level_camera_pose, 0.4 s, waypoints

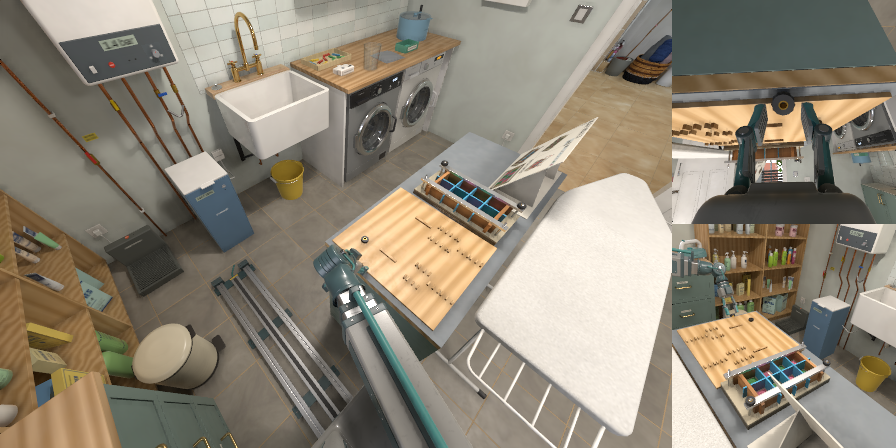R 77 738 401, 39 82 42, -70 -3 71, 42. Base. Camera 1613, 0 79 62, 100 0 0
R519684350539582542430497571042 B500500500

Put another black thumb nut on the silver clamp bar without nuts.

R519687350539582542430497571041
